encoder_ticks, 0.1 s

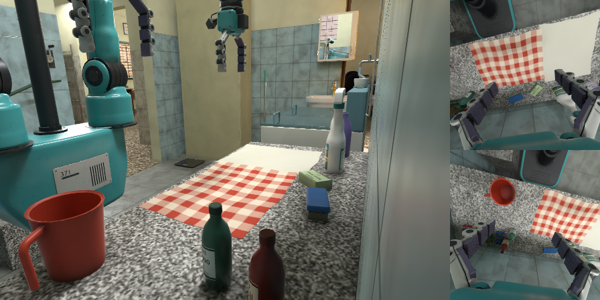R joints -8 -1 102 0 90 8, 443 -120 359, 0 0 -100, 0 100 0, 116. L joints 14 4 107 0 90 -14, 458 282 329, 0 0 -100, 0 100 0, 116. Torso joints 144. Camera 836 -479 317, -46 85 -26, 88 47 -3
1956,2040,3210,2048,3071,2140,116,2203,2097,3270,2048,3071,1894,116,144

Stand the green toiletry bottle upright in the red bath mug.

1956,2042,3213,2048,3072,2140,116,2203,2098,3272,2048,3072,1893,116,144
